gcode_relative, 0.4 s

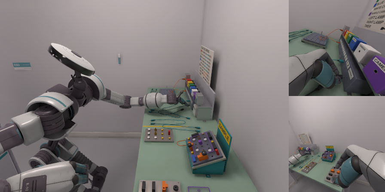R 398 -534 407, -6 70 -71, 97 21 13, 13, tips 22 34 153, 23 81 155, 8 54 93. L 814 655 50, 75 21 -62, 30 -95 4, 0, tips 22 -43 153, 24 -72 155, 9 -55 80. Base. Camera 653 -847 786, -15 91 -40, 99 14 -4

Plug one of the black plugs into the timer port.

T1 G91 G1 X0.0 Y0.0 Z0.0 A0.0 B0.0 C0.0 S13.1
T2 G91 G1 X-31.4 Y-13.2 Z77.2 A-0.8 B-5.2 C-7.9 S0.0
T2 M100 (thumb) 0.5 -1.7 0.1
T2 M100 (index) -0.1 2.3 0.1
T2 M100 (middle) 0.0 -0.2 1.0
